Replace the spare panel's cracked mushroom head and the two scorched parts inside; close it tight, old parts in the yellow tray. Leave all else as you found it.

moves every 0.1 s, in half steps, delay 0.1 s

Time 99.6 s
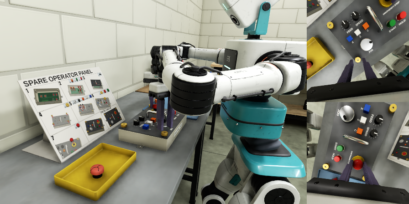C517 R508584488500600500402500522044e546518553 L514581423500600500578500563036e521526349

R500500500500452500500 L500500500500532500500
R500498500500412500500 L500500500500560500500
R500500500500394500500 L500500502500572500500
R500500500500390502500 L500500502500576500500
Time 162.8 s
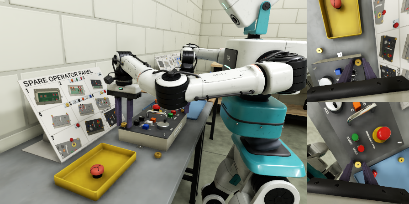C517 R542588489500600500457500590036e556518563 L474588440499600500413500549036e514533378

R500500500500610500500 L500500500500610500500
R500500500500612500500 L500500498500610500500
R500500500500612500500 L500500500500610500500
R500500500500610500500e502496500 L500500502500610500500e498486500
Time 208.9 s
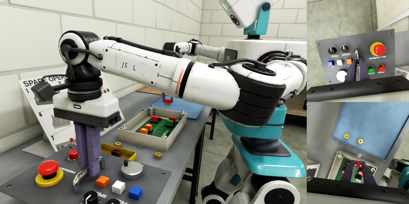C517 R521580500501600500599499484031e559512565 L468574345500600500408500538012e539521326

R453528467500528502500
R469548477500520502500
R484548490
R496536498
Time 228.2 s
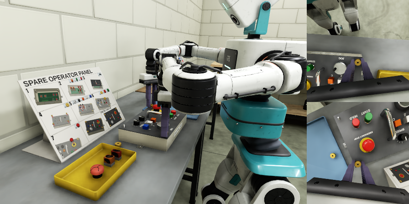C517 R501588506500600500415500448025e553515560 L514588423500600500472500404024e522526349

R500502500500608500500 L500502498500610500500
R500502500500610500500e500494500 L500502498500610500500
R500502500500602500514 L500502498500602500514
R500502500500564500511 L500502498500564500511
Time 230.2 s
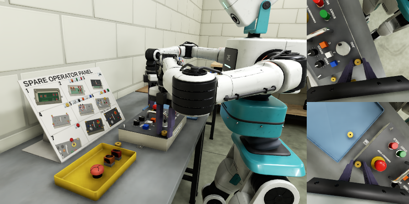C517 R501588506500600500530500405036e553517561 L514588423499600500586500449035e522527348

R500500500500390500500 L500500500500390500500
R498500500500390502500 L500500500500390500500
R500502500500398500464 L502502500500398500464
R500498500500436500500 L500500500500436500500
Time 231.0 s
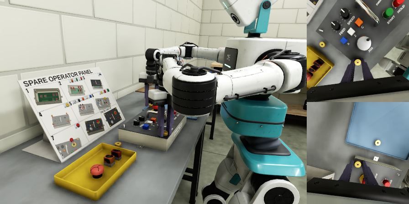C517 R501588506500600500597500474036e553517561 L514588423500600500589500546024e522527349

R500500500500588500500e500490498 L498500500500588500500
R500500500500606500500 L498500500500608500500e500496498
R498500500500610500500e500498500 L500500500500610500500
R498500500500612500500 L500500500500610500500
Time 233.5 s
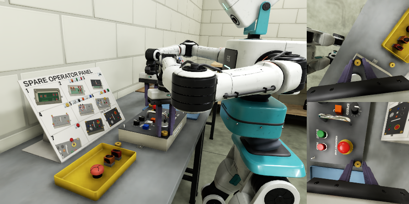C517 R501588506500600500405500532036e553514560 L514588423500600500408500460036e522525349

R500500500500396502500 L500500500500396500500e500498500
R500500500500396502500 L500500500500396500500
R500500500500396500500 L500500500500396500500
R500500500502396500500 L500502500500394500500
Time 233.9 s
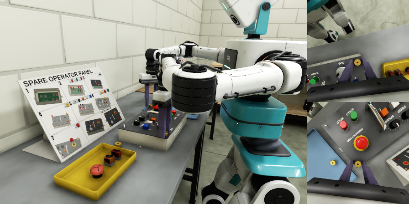C517 R501588506500600500410500456036e553516561 L514588423500600500463500407036e522526349

R500500500502394500500e500496498 L500500500500394500500e502498498
R500500500500394500500 L500500500500396502500
R500500500500396500500 L500500500500396502500
R500500500500396500500 L500500500500396500500
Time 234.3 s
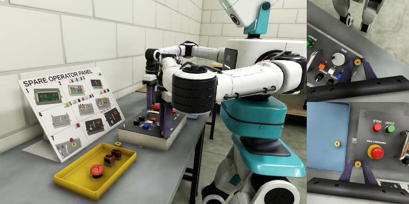C517 R501588506500600500469500405036e553516560 L514588423500600500540500409036e522526348

R500500500500396500500 L500500500500396498500
R500500500500396500500 L500500500500396498500e500500500
R500500500500396500500 L500500500500394500500
R500500500500396500500 L500500500500394500500
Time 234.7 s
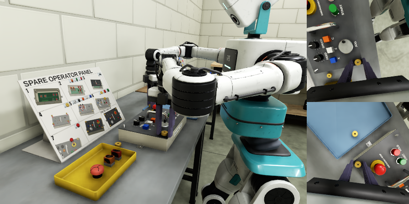C517 R501588506500600500545500411036e553517560 L514588423500600500593500464036e522527348

R500500500500394500500 L502500500500396500500e500500500
R500500500500394500500 L500500500500396500500
R500500500500396500500 L500500500500396500500
R500500500500396500500e502494500 L500500500500396498500
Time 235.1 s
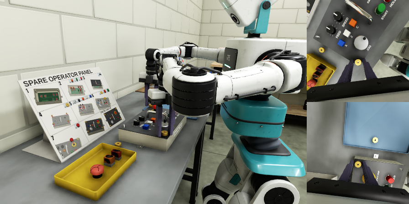C517 R501588506500600500595500470036e553517561 L514588423499600500591500542036e522527348

R500500500500396500500 L500500500500396500500e498496502
R500498498500396500500 L500498500500394500500
R500498500500396500500 L500498500500394500500
R500502500502396500500 L500502500500396500500
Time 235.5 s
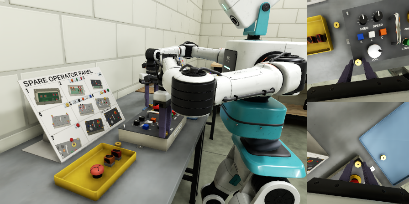C517 R501588506500600500589501546036e553516561 L514588423499600500534500594036e522527349

R498502500502396500500 L500500500500396500500
R500500500500394500500 L500500500500396500500
R500500500500394500500 L500500500500396500500
R500500500500396500500 L500500500502396500500e502498498
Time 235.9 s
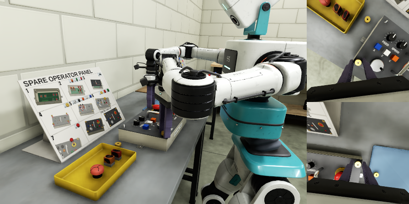C517 R501588506500600500529500596036e553518561 L514588423500600500457500590036e522529349

R500500500502404500464 L500500500502402500464
R500500500502440500500 L500500500500438500500
R502502500500478500500
R500500500
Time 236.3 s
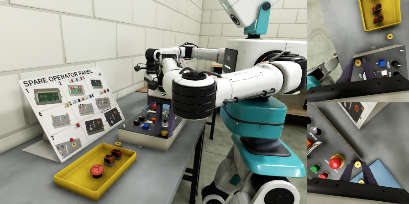C517 R501588506500600500465500594025e553518561 L514588423500600500411500545027e522529349

R500500500500508500500 L500500500500508500500
R500500500500546500500 L500500500500544500500
R500500500500584500500 L500500500500584500500
R500500500500600500500e500496500 L500500500500602500500
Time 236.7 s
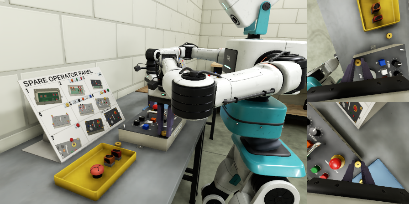C517 R501588506500600500477500597024e553518561 L514588423500600500417500556024e522529349

R500500500500604500500 L502500500500604500500
R500500500498606500500 L502500500500606500500
R500500500498604500500 L502500498500606500500e500494500
R500500500498604500500e500496500 L502500498500604500500
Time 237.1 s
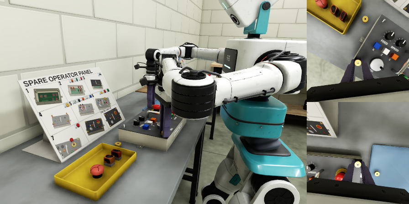C517 R501588506500600500552500585024e553518561 L514588423500600500481500598024e522529349

R500500500498606500500 L502500498500604500500
R500500500500606500500 L502500498498606500500
R500500500500604500500 L502500496498606500500
R500500500500604500500e502492500 L502500496498604500500
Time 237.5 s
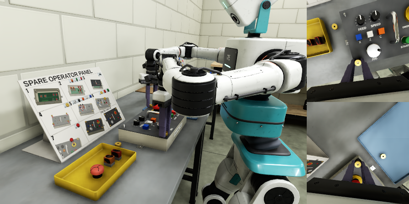C517 R501588506500600500597500523024e553517560 L514588424500600500557500582024e522527349

R500500500500604500500 L502500496498604500500e498494502
R500500500500604500500 L500500496498604500500
R500500500500606500500 L500500496498604500500
R500500500500606500500 L500500496498604500500
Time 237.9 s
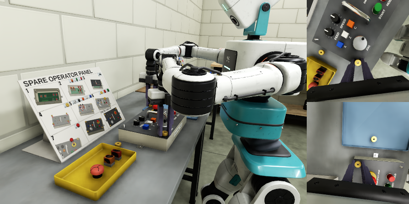C517 R501588506500600500585500447024e553516560 L514588424500600501598500518024e522527349

R498500500500604500500 L500500496498606500500
R498500500500604500500 L498500496498606500500
R498500500500606500500 L498500496498604502500e500492498
R498500500500606500500 L498500496500604502500
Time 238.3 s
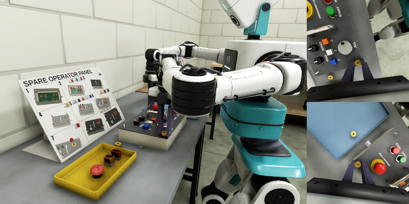C517 R501588506500600500522500403024e553516560 L514588424500600500581500442024e522527349

R498498500500604500500 L498500496500604500500
R498498500500604500500 L498500496500604500500
R498498500500604500500 L498500496500604502500
R498498500500606502500 L496500498500604502500e500490500
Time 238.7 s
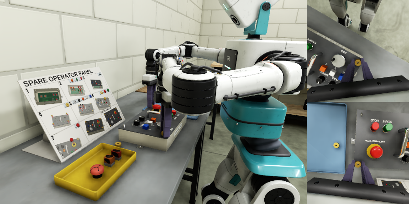C517 R501588506500600500446500416024e553516560 L515588423501600500516500401024e522526349

R498498500500606502500 L496500498500606500500
R498498500500604500500e500492500 L496500498500606500500
R500498500500604500500 L498500498500604500500
R500498500500604500500 L498500498500604500500
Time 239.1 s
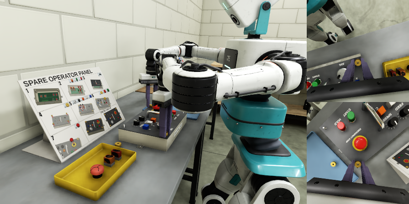C517 R501588506500600500402500479024e553515560 L515588423500600500441500419024e522525348

R500498502500598500514 L498500500500596500515
R500498502500560500512 L498500500500560500512
R500498500500522500500
hold
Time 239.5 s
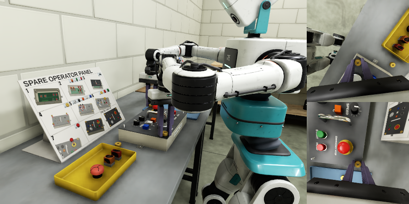C517 R501588506500600500410500543028e553515560 L514588423500600500404500471024e522525349

L500500500500500500500
R500502500500498500500
hold
hold
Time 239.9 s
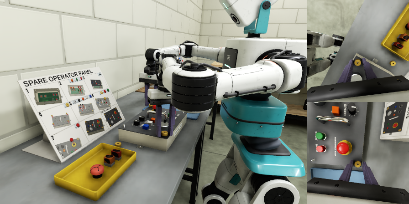C517 R501588506500600500410500544036e553515560 L514588423500600500404500473036e522525349

hold
R500500500500454500500e500492498 L500498500500454500500
R500500500500408500500 L500498500500408500500
R500498500500392500500 L500500500500392500500e500500500
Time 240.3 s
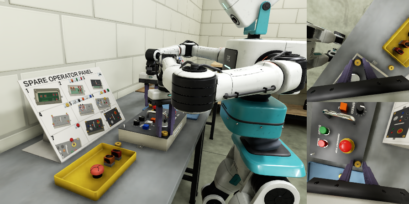C517 R501588506500600500402500522036e553515560 L514588423500600500413500451036e522526349

R500498500500390500500 L500500500500390500500
R500500500500390500500 L500502500500390500500
R500502500500390500500 L500502500500390500500
R500500500500390500500 L500500500500390500500e500498500
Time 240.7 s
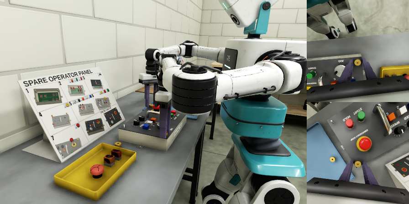C517 R501588506500600500418500443036e553515560 L514588423500600500477500403036e522526349

R500500500500390500500 L500498500500390500500
R500500500500392502500 L500498500500390500500
R500500500500392502500 L500500500500390500500
R500500500500390500500 L500500500498392500500
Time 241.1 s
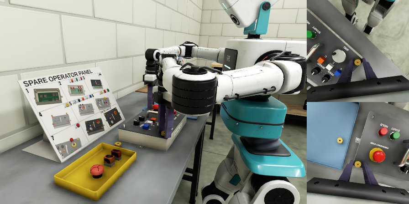C517 R501588506500600500486500401036e553516560 L514588423500600500557500418036e522526348

R500500500502390500500e498496498 L500500500498392500500e498496502
R500500500500390500500 L500500500500390500500
R500500500500390500500 L500500500500390500500
R500500500500390500500 L500500500500390500500
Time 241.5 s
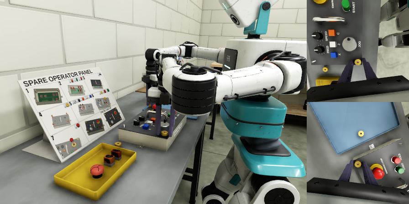C517 R501588506500600500564500423036e553516560 L514588423500600500599500486036e522527349

R500500500500390500500 L500500500500390500500
R500500500500392500500 L500500500500390500500e500498498
R500500500500392500500e498496498 L500500500500390500500
R500500500500390500500 L500500500500392500500
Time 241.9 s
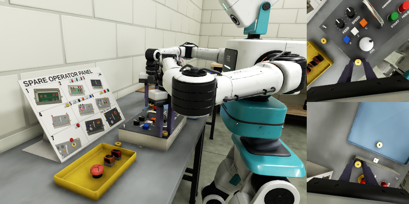C517 R501588506500600500600500495036e553517561 L514588423500600500577500564036e522527349

R500500500500390500500 L500502500500392500500
R500500500500390500500 L500502500500390500500
R500500500500390500500 L500500500500390500500
R500500500500390500500 L500498500500390500500
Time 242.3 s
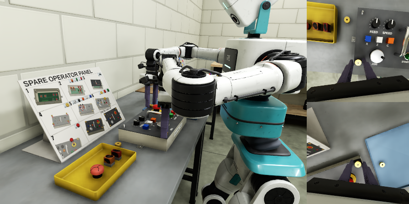C517 R501588506500600500571500570036e553518561 L514588423500600500506500600036e522528349

R500500500502390500500e500494500 L500500500502390500500e500496500
R500500500502392500500 L500500500502390500500
R500500500500392500500 L500500500500392500500
R500500500500390500500 L502500500500392500500
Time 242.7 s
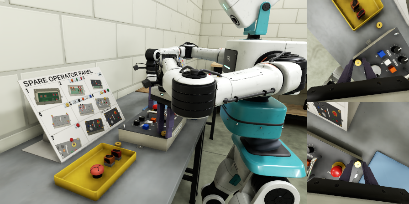C517 R501588506500600500496500600036e553517560 L514588423500600500430500572036e522528349

R500500500500398500464 L500500500500398500464
R500500500500436500500 L500500500500436500500
R500500500 L500500500500478500500
hold
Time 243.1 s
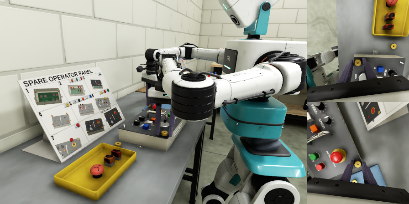C517 R501588506500600499441501581025e553518561 L514588423500600500402500521036e522529349

R500500500502508500500 L500500500500508500500
R500500500500544500500 L500500500500544500500
R500500500500584500500e500494500 L500500500500584500500
R500500500500602500500 L500500500500602500500
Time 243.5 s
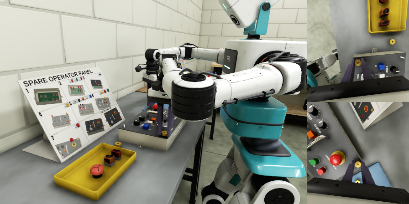C517 R501588506500600500461500592025e553518561 L514588423500600500409500542024e522529349

R500500500500604500500 L500500500500604500500
R500500500500606500500 L502500500500604500500e500490496
R500500500500606500500 L502500500500606500500
R500500500500604500500e500496500 L502500498500606500500
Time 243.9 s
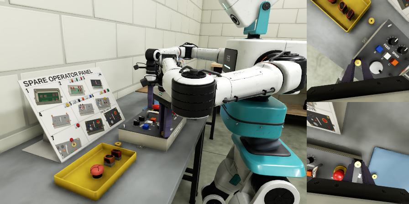C517 R501588506500600500538500592025e553518561 L514588423500600500466500594024e522528349

R500500500500604500500 L502500498500606500500
R500500500500606500500 L502500498500604500500
R500498500500606500500 L502500498498604500500
R500498500500604500500e500496500 L502500496498606500500
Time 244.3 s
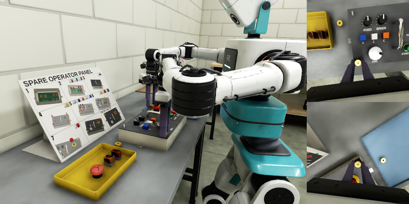C517 R501588506500600500593500538025e553518561 L514588424500600500543500590024e522527349

R500498500500604500500 L502500496498606500500
R500498500500606500500 L502500496498604500500
R500498500500606500500e500496500 L500500496498604500500
R500498500498604500500 L500500496498604500500
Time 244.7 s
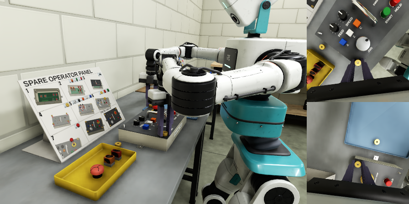C517 R501588506500600500592500461025e553517560 L514588424500600501595500533024e522527349

R500498500498604500500 L500500494498604500500
R498498500500606500500e502492500 L500500494498606500500
R498498500500606500500 L498500494498606500500e500496496
R498498500500604500500 L498498496498604500500
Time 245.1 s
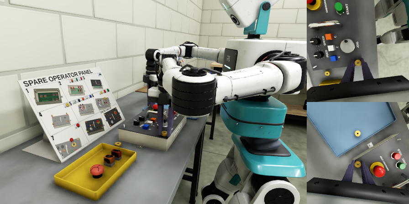C517 R501588506500600500537500407025e553516560 L514588424500600501589500455024e522527349

R498498500500604500500 L498500496498604502500
R498498500500606500500 L498498496500604502500
R498498500500604500500 L498498496500602502500
R498498500500594500500 L496498496500594502500
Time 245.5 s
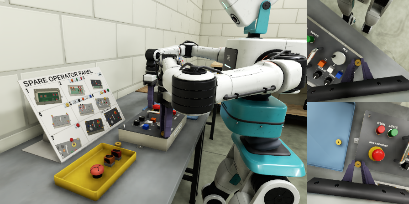C517 R501588506500600500460500409025e553515560 L515588423500600500531500405024e522527349

R498498500500584500500 L496498498500586500500
R498498500500582500500 L496498498500580500500e500492496
R498498500500576500500 L496498498500574502500
R500498500500546500500 L498498498500548502500
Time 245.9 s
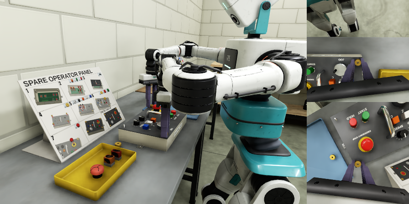C517 R501588506500600500413500451025e553515560 L515588423501600500470500405024e522526349

R500498498500516500500 L498498498500520502500
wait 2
R500498498500502500515 L498498498500504500514
R500498498500502500512 L498498498500504500512
hold
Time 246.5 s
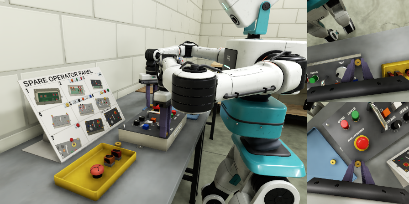C517 R501588507500600500407500462024e553516560 L514588423500600500457500410024e522526348

hold
hold
hold
hold
hold
